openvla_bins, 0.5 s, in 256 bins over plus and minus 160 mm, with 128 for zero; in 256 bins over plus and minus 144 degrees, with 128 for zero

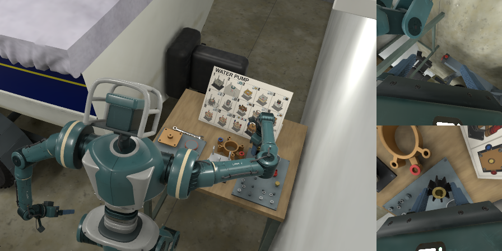R 335 115 1865, -6 69 72, 70 -49 52, 54. L -622 423 1933, 57 13 81, -82 -1 58, 110. Base. Camera 2283, 6 -69 -72

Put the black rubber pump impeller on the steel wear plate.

69 110 70 128 128 128 112 128 128 128 128 128 128 255 128 128 128
